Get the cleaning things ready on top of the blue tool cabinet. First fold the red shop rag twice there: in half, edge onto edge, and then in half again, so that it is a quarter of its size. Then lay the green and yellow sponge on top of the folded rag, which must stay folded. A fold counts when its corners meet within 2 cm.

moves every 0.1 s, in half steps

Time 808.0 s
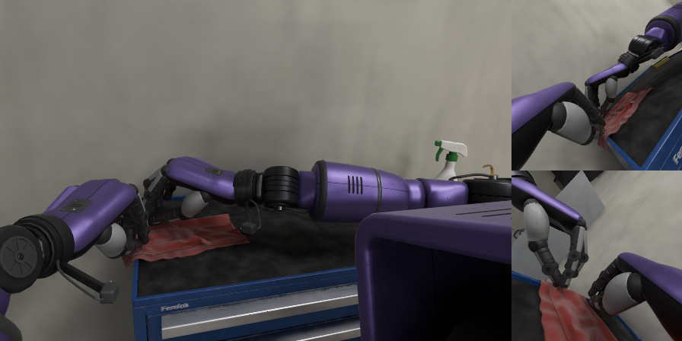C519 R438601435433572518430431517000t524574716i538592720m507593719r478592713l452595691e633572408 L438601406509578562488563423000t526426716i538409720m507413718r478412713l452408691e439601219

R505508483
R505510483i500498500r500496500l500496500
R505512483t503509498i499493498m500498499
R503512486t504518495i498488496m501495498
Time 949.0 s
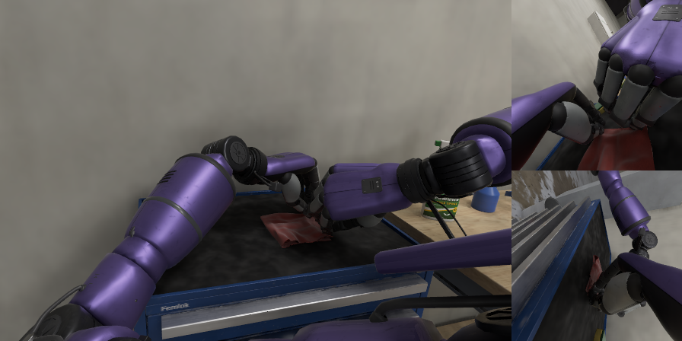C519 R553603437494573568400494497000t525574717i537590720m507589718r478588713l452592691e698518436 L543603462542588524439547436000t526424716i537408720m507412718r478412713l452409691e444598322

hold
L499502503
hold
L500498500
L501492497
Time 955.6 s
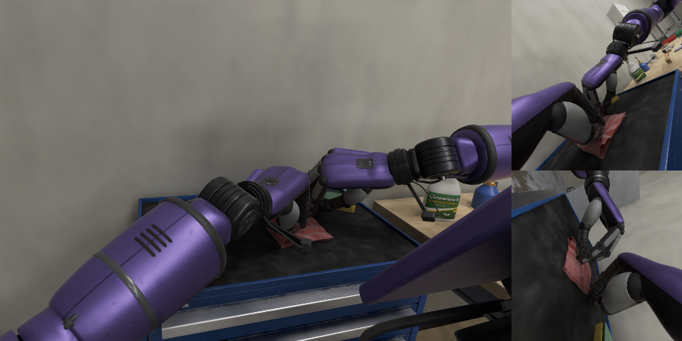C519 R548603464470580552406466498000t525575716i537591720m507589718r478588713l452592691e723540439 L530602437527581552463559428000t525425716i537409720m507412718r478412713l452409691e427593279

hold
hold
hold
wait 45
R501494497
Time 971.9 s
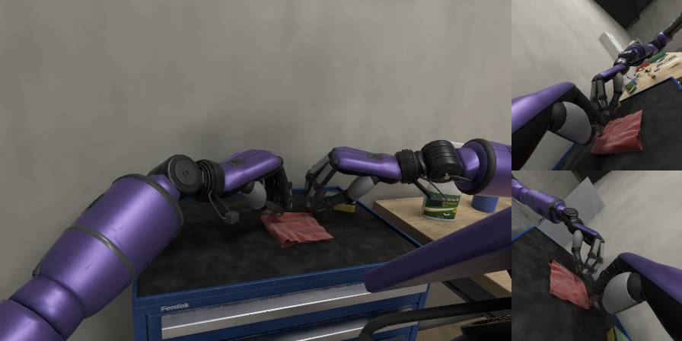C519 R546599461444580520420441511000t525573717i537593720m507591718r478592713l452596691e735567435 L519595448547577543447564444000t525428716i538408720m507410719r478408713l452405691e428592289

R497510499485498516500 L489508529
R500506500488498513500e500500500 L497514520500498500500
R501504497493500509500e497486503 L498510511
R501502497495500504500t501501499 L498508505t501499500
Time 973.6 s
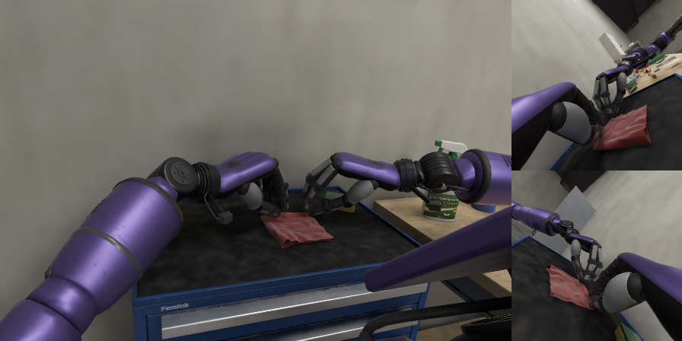C519 R545601461437577513425436515000t525573717i537592720m507591718r478592713l452596691e737570434 L518598453548577543447564444000t525427717i537408720m507410719r478408713l452405691e431597294

R502514495 L502508499
R501510496t502505499i499493499m500499500r500496500l500496500 L501508497
R498508494t503514495i499488497m500497499 L501508497t502495499i500505499m501503499r500504500l500504500
Rt504522492i498483495m501494498 L501508497t503486495i499510497m501505498
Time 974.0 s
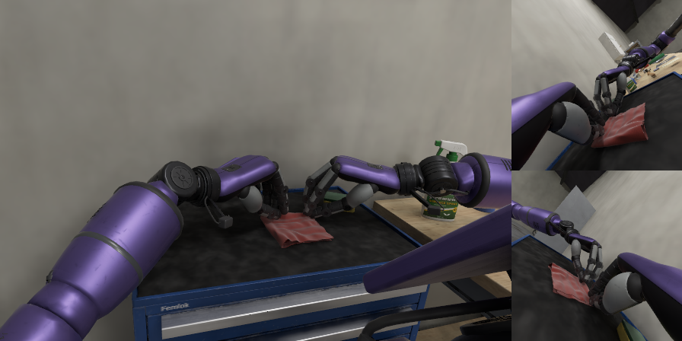C519 R545603461437576513425435515000t525575716i538591720m507590718r478589713l452592691e737572433 L519601453548577543447564444000t525427717i537408720m507410719r478410713l452407691e432598294

R501504496t504522492i498484494 L501506497t504477492i499515495m501507497
L499504498t504477492i498515494
R498502494t504521492
R495502493
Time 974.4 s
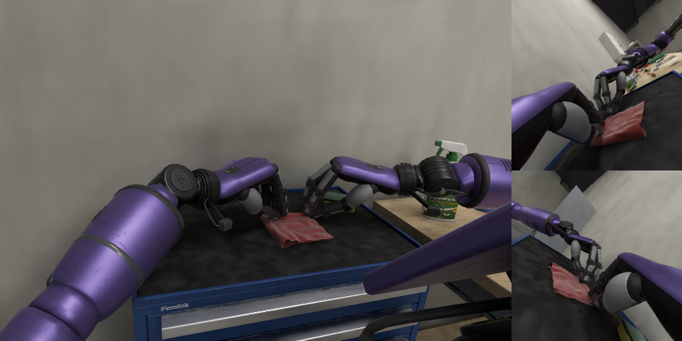C519 R545603461437576513425435515000t525576716i537591720m507590719r478588713l452592691e737572433 L518602453548577543447564444000t525425716i537409720m507411719r478412713l452409691e432598293

R494502494i498484494
R494502494 L501498497
R493502492
R493502492
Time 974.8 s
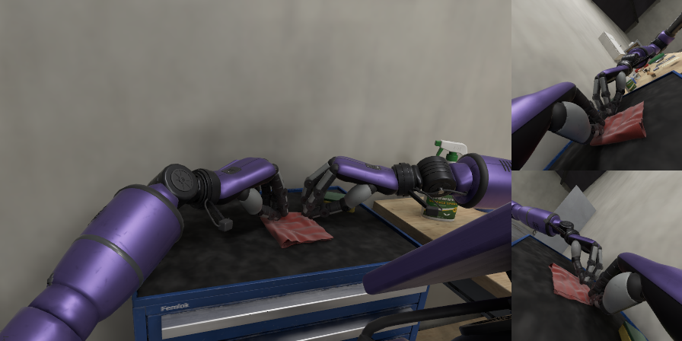C519 R543603460437576513425436515000t524576716i537591721m507590719r478588713l452592691e736573433 L519602453548577543447564444000t525425716i537409720m507411719r478412713l452409691e432598293

R494500494
R494500494
hold
hold
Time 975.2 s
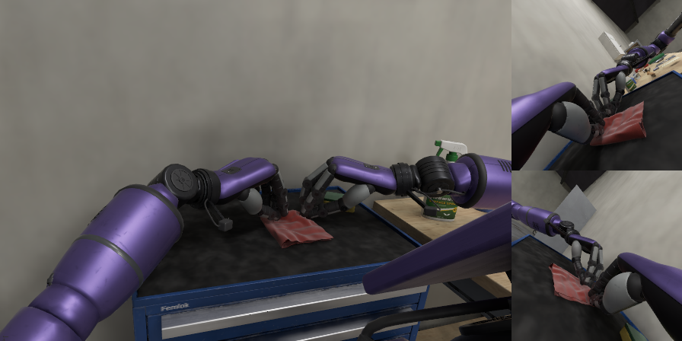C519 R542603460437577513425436515000t524576716i537591721m507590719r478588713l452592691e735573434 L519602453548577543447564444000t525425716i537409720m507411719r478412713l452409691e432598293

R499500496
hold
R498502494502500499500
R497500492506504494500
R495500491510510486500
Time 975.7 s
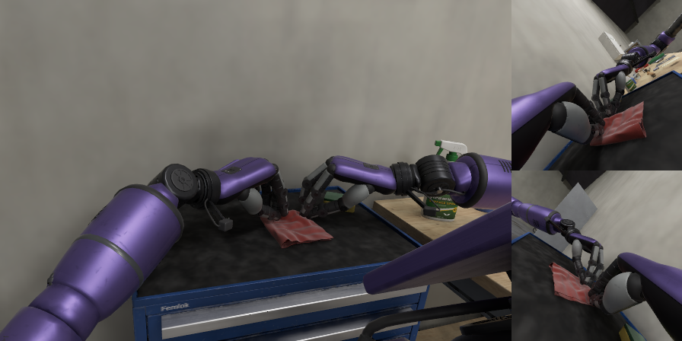C519 R542603460440578516423437515000t524576716i537591721m507590719r478588713l452592691e734574433 L519602453548577543447564444000t525425716i537409720m507411719r478412713l452409691e432598293

R490500491511512483500
R490502491513510483500
R493502492513508483500
R493502492509508484500
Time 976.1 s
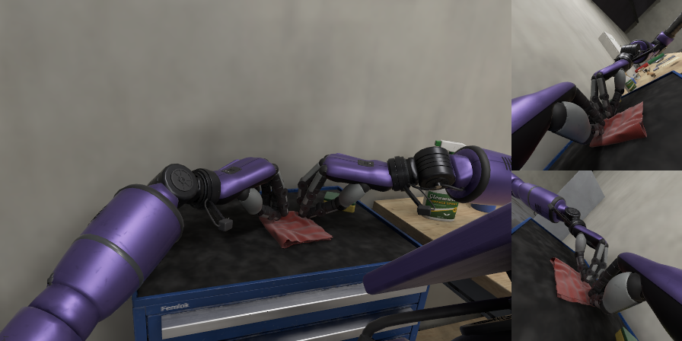C519 R541603460451583527418446517000t524576716i537591721m507590719r478588713l452592691e727573435 L519602453548577543447564444000t525425716i537409720m507411719r478412713l452409691e432598293

R496502495505504490500
hold
hold
hold
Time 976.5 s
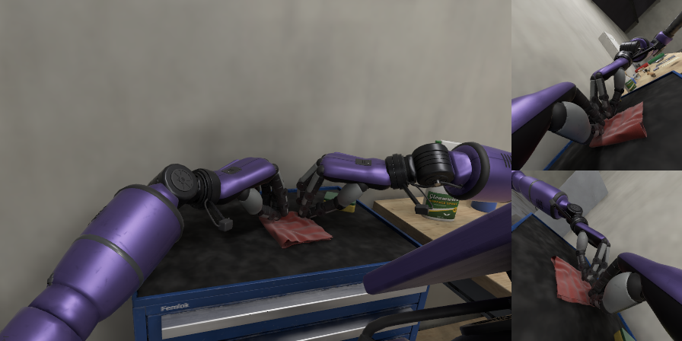C519 R541603460454584529416448517000t524576716i537591721m507590719r478588713l452592691e725571436 L519602453548577543447564444000t525425716i537409720m507411719r478412713l452409691e432598293

L499500498
hold
L499502498
L495500498
L492500495
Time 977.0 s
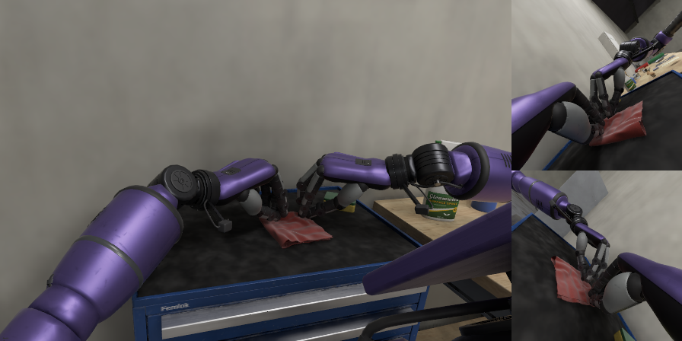C519 R541603460454584529416448517000t524576716i537591721m507590719r478588713l452592691e725571436 L518603453548577543447564444000t525425716i537409720m507411719r478412713l452409691e432599293

L489498493
L489498493
L490498495
L490498495
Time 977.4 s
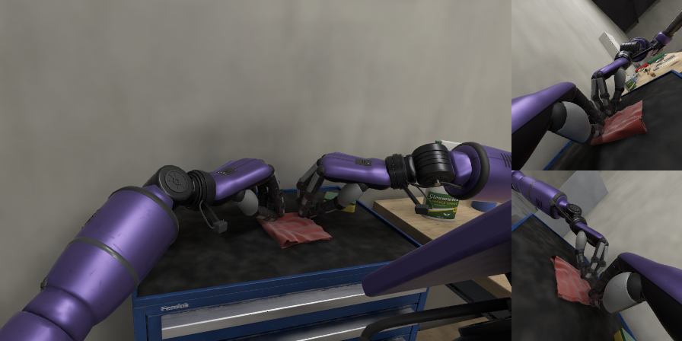C519 R541603460454584528416448517000t524576716i537591721m507590719r478588713l452592691e725571436 L516602452548576543447564445000t525425716i537409720m507411719r478412713l452409691e432599292

L488498496
L490498497
L492498496
L495494498
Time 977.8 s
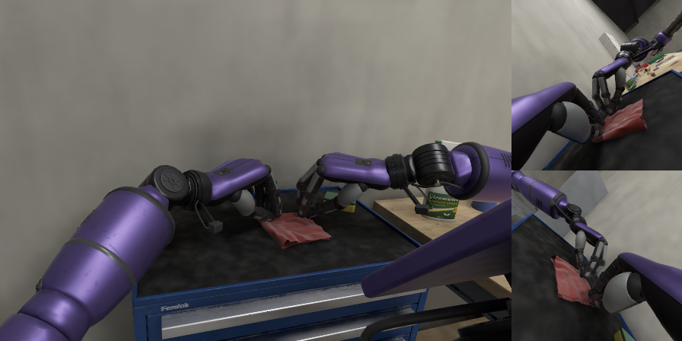C519 R541603460454584528416448517000t524576716i537591721m507590719r478588713l452592691e725571436 L514603452548576543447564445000t525425716i537409720m507411719r478412713l452409691e432599291

L497486497
R499500498 L499478496e503494525
R499498498 L501474497e501492525
R499490498 L499472498
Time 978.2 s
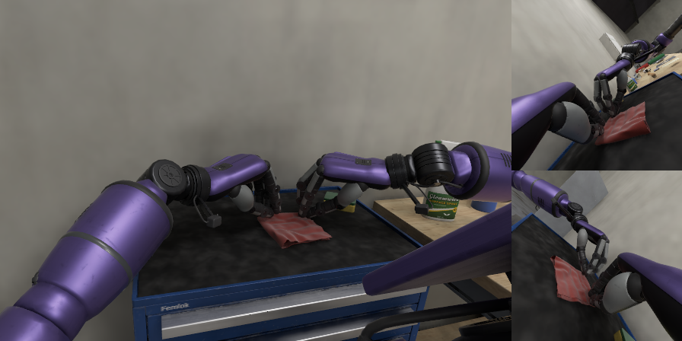C519 R541603460454584528416448517000t524576716i537591721m507590719r478588713l452592691e725571436 L513600452548577543447564444000t525425716i537409720m507411719r478412713l452409691e430596291

R501480496 L501472497
R503470497 L503472497
R508468497 L506478498t502493497i500506497m500501499r500496500l500496500
R515476499497502499500 L506486500497494503500t502497498i500504498m499499499
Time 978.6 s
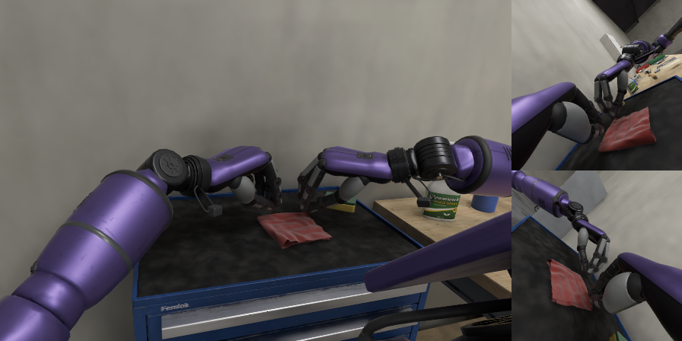C519 R542598460454584529416448517000t524576716i537591721m507590719r478588713l452592691e725568436 L514594452548577542447564444000t525425716i537408720m507411719r478411713l452408691e430594293

R523488498494504496500 L508494499494486506500t501500499i500502499m499499500
R533490497492504495500t503509497i499493496m500499499r500504500l500504500 L512494498491480510500t501502500i500501499m500499500
R539486496489504493500 L512492498490478512500i500501500
R542488498487504494500t503510497m500498499 L512490498488476513500
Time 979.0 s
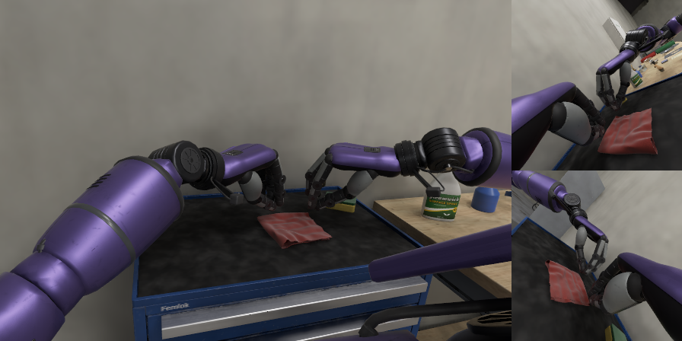C519 R548596460457587525415452522000t525576716i537593720m507591719r478591713l452595691e730563437 L515594452538583541451555433000t525427716i537408720m507410719r478408713l452405691e426585293

R540490498486504492500t503510496i499491497 L512492498488476513500
R540490498486504492500t502503499i500495499m500499500 L515492499490476514500
R539488496488504491500t501497500i500498499m500501500 L515492499490478514500
R535490498491504493500i500498499 L515492499491482512500t501499500e515494552
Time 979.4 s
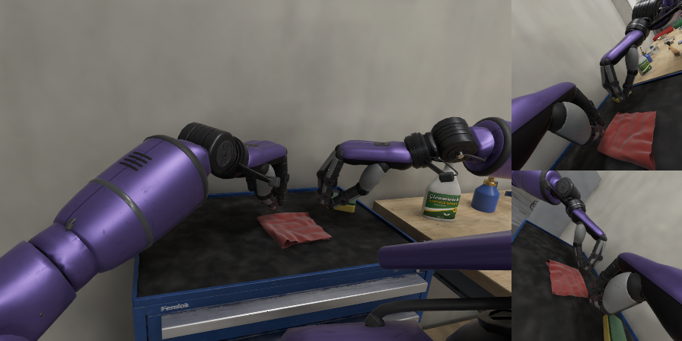C519 R557595459462591518414458529000t525575716i537593720m507591719r478592713l452596691e736558436 L516593452522590537460543419000t525428716i537408720m507409719r478408713l452405691e426579298

R527490499492504495500 L511494500493486509500e513494546
R518494498494504494500 L506496500496490508500
R514496497494502496500 L506498498498494505500i500502499
Rm500499500 L504496499499496503500
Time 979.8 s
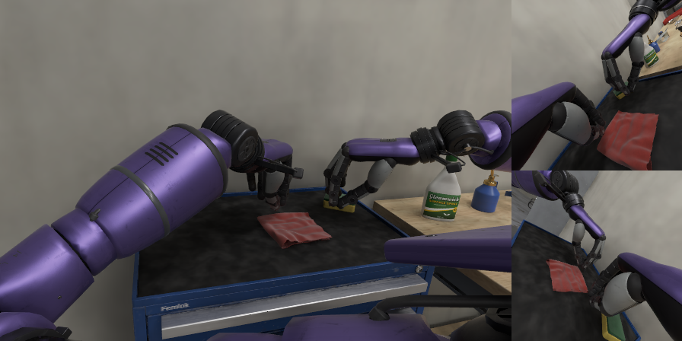C519 R562593459464592514414462534000t524573716i537592720m507592719r478592713l452596691e739555436 L517593452514593535466538414000t525428716i537408720m507409719r478408713l452405691e427577304

hold
hold
L501500496500502500500
hold
